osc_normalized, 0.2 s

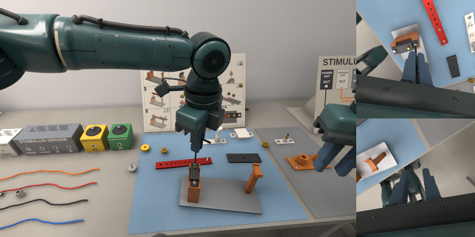R 278 -318 1040, -1 0 -100, -36 -93 1, 26. L 381 -80 1015, -1 1 -100, 75 -66 -1, 3. Base. Head -6 37. Camera 116 -9 1301, 79 -8 -60, -10 -100 0

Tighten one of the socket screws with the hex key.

[0.000, 0.000, 0.000, 0.000, 0.000, 0.000, 0.52, 0.000, 0.000, -0.028, 0.000, 0.000, 0.000, 1.00, 0.000, 0.000, 0.000, 0.000, 0.000]
